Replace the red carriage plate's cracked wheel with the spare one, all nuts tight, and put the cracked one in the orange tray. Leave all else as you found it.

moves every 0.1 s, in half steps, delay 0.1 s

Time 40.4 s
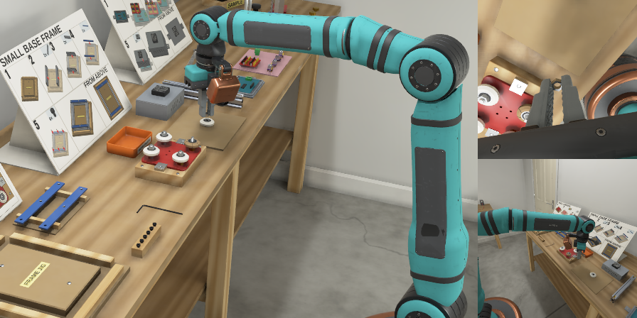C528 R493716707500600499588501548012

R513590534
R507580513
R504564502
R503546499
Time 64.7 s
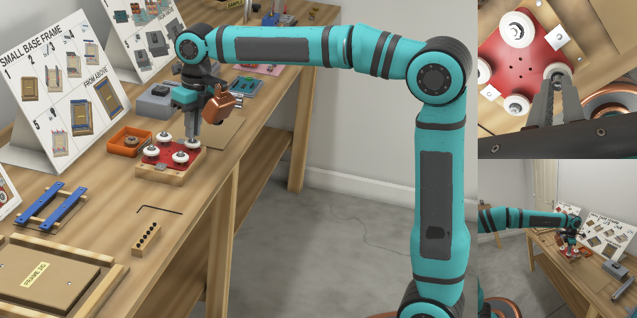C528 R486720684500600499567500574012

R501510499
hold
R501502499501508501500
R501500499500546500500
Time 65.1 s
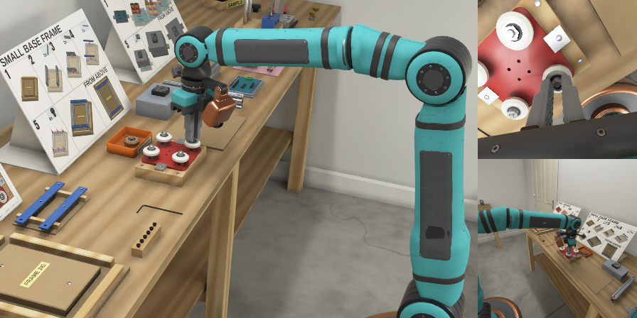C528 R486721684500600500567500574012

R501500499500592500500
R501500499500628500500
R501500498500646500500
R501500498500654500500
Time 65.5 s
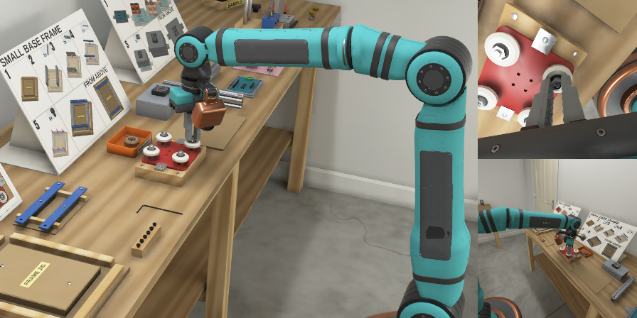C528 R486721684500600500589500546012

R501500498500656500500
R502500498500658500500
R502500498500656500500
R502500499500656500500
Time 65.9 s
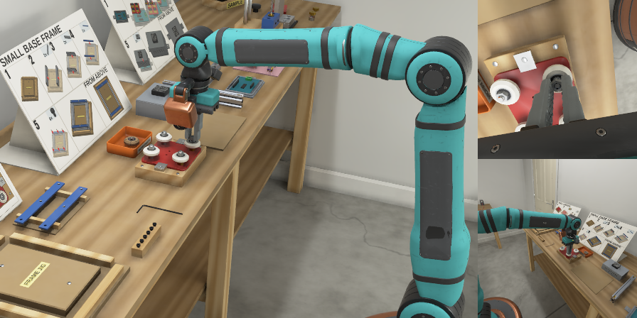C528 R486721684500600500590500457012

R502500499500656500500
R501500499500658500500
R501500498500658500500
R501500498502658501500
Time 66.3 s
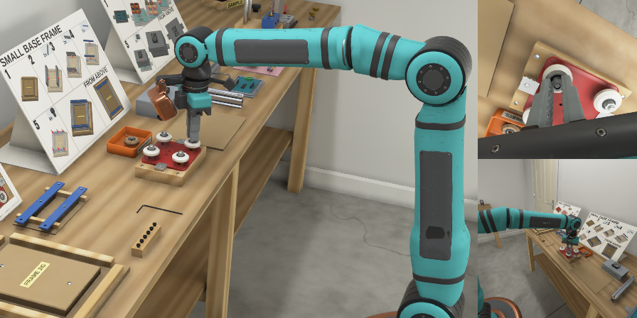C528 R486721684500600500529500404012

R502500498502658500500
R502500498502656500500
R501500498500656500500
R502500499500656500500
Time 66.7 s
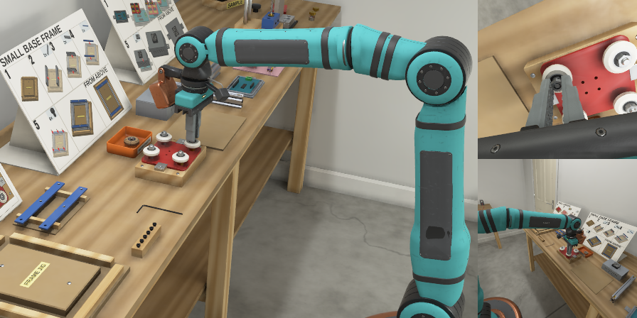C528 R486722684500600500449500414012

R502500499500658500500
R501500498500658500500
R501500498500658500500
R501500498500656500500
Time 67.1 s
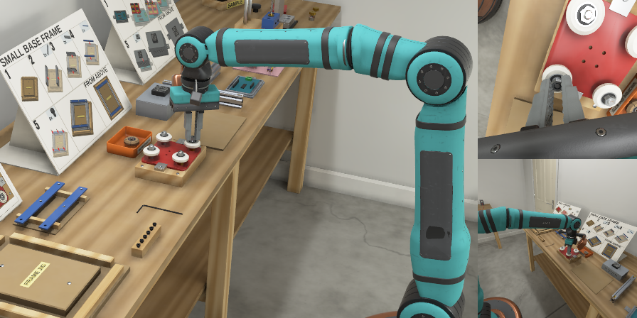C528 R486722684500600500402500480012

R502500498500656500500
R502498498500656500500
R501498497500656500500
R502498499499656498500
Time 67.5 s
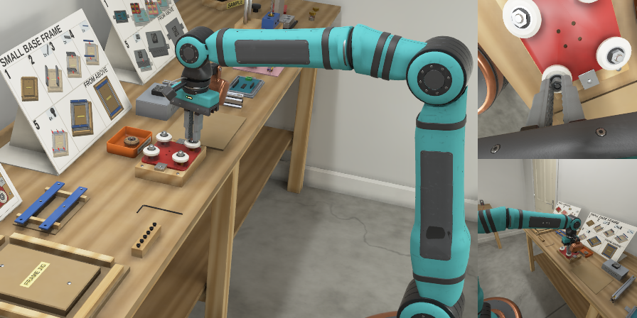C528 R486722684500600500420499559012

R501498499499652499500
R501498498498632499500
R501498498500602500500
R500498498500564500500
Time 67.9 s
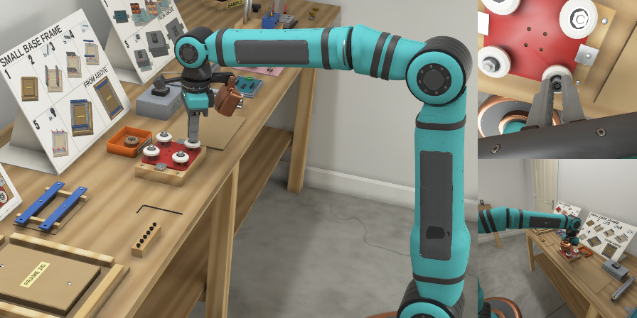C528 R486722684500600500484500599012

R502498498500534500500
hold
hold
hold
